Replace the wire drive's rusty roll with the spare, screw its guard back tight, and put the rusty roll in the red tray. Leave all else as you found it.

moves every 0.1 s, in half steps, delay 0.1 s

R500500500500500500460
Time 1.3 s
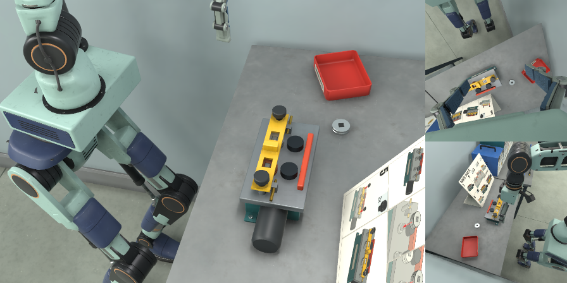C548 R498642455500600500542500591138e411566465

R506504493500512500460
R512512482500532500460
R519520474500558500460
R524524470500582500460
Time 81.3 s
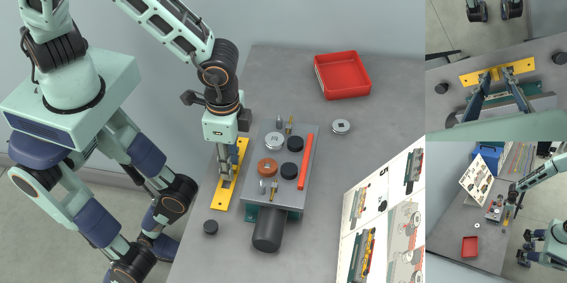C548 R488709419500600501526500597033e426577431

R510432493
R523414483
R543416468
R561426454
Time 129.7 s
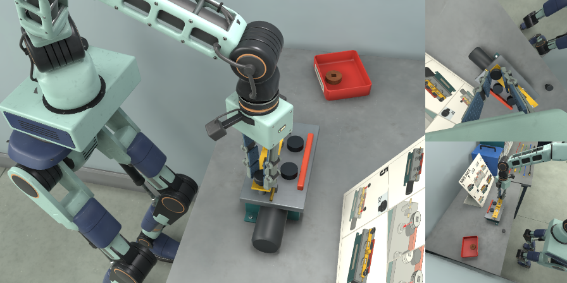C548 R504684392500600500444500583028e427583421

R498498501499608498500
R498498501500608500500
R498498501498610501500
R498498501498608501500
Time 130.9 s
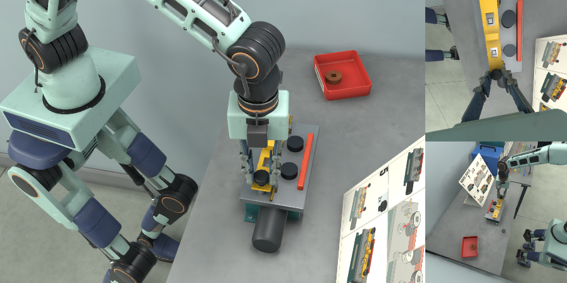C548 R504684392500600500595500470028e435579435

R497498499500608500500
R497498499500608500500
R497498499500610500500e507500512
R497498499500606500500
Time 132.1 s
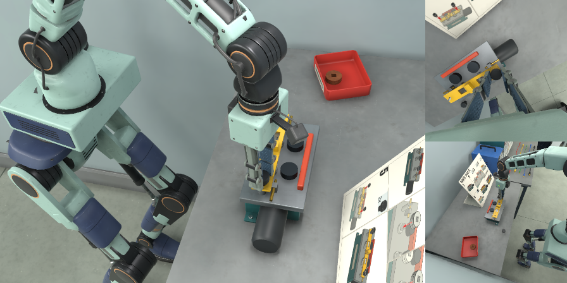C548 R504684392500600500447500415028e441579442

R497498499500498500512
hold
hold
R503500501500492500500
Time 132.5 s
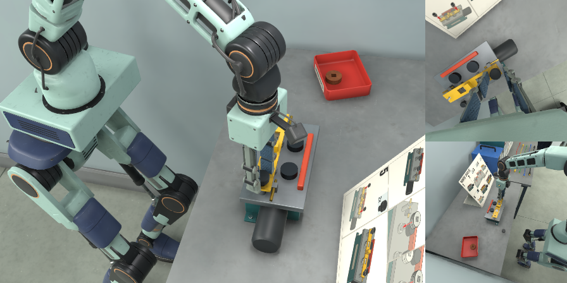C548 R504684392500600500448500415040e441579442

R501500502500456500500
R500500500500414500500
R499500498500398500500
R500500500500392500500
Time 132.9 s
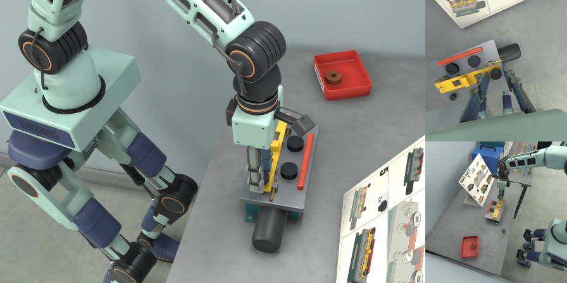C548 R504684392500600500489500401040e439579440

R501500502500392500500
R500500500500392500500e486500478
R500500500500394500500
R499500498500394500500
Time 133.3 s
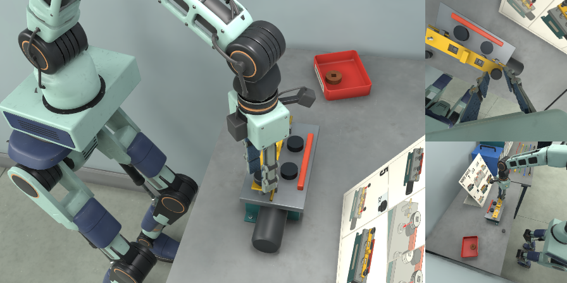C548 R504683392500600500565500424040e436579436

R500500500501394502500
R500500500501394502500
R500500500500394500500
R500500500500394500500
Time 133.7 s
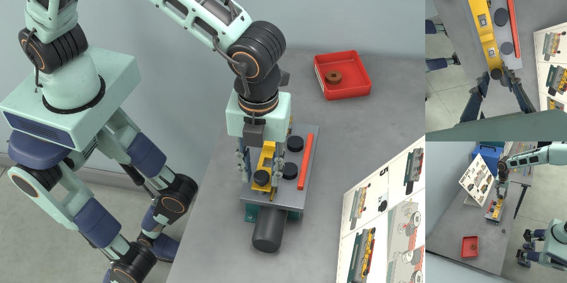C548 R504683392500600500600500495040e434579433

R500500500500396500500e486504478
R500500500500394500500
R500500500501394502500
R501502502501394502500
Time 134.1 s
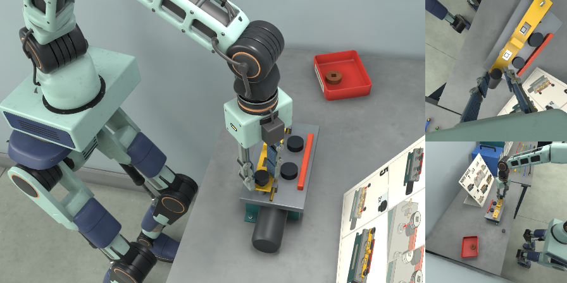C548 R504683392500600500572500570040e431580429

R500502500500396500500
R500500500500394500500
R500500500500392500500
R500500500500394500500e484510472
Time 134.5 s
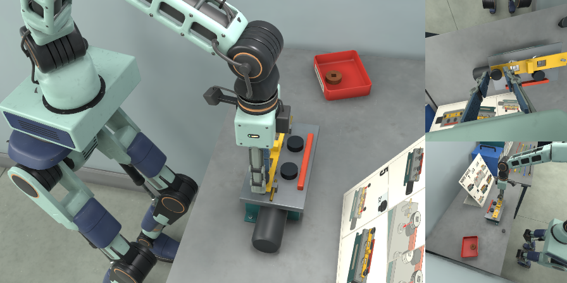C548 R504683392500600500499500600040e429581425

R498500501501394502500
R500500500501396502500
R503500501500392500500
R500500500500394500500
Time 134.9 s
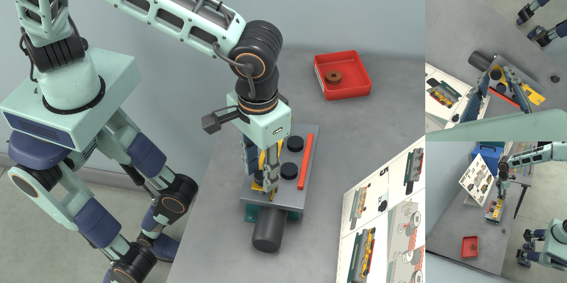C548 R504683392500600500426500567040e426584419

R500500500500396500500
R500502500500396500500
R500502500500394500500e483518466
R500500500500394500500
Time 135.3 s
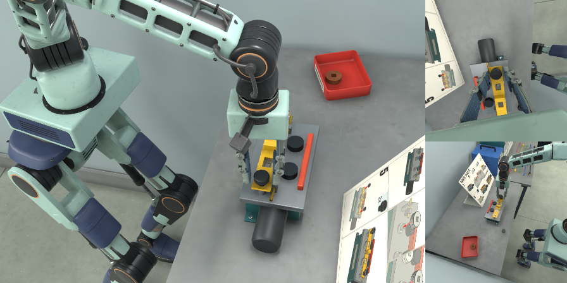C548 R504683392500600500400500493040e423587413

R500500500500394500500
R500500500501396502500
R500502500501394502500
R500502500500400500500
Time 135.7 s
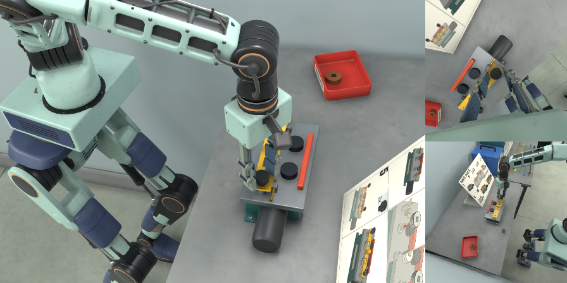C548 R504683392500600500436500423040e420591406

R500500500500438500500
R500500500500478500500
hold
R500500500502502499460
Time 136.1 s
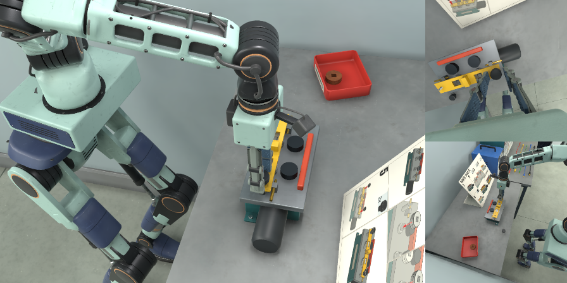C548 R504684392500600500470500405040e419593404

hold
R500500500500500500500
hold
hold
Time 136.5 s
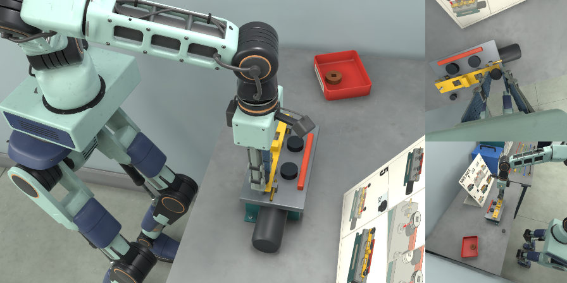C548 R504683392500600500470500405029e419593404

hold
hold
hold
R501500502500546500500
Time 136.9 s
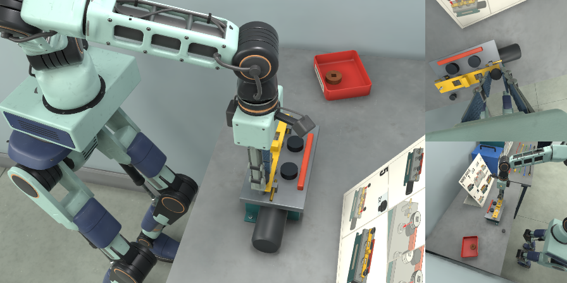C548 R504684392500600500470500405029e419593404

R501500502500590500500e508482523
R500500500500602500500
R500500500500604500500
R500500500500606500500
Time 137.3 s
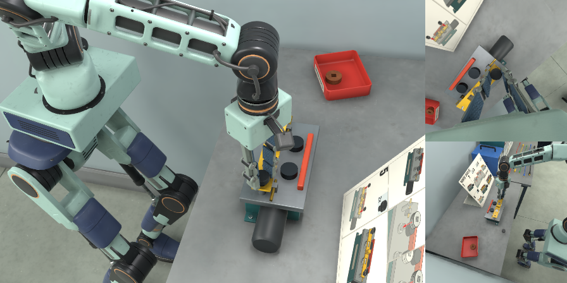C548 R504684392500600500413500451029e421589410

R500500500500606500500
R500500500500606500500
R498500501500604500500
R498500501500606500500e510486524
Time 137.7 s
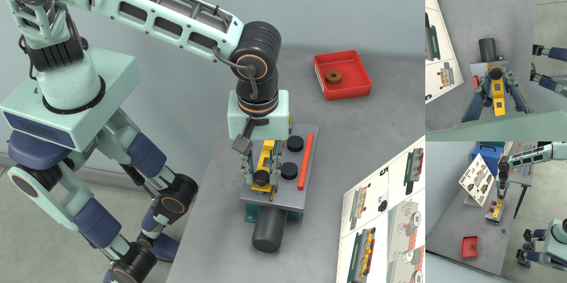C548 R504684392500600500404500528029e425585417

R498500501500606500500
R498500501500606500500
R498500501500604500500
R498500501500604500500
